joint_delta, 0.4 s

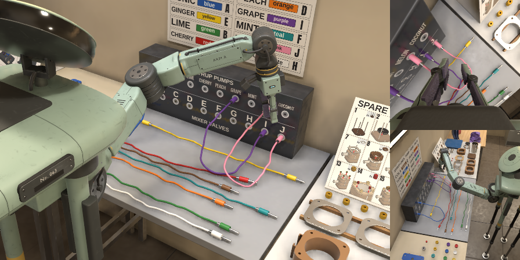R joints -13 110 75 69 -101 -98 -10, 792 -271 212, 15 -17 -97, -76 -65 0, 28. Torso joints 617. Base. Camera -423 -712 923, 73 43 -52, 53 -85 4

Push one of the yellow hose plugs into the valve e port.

R568456516458514520664500
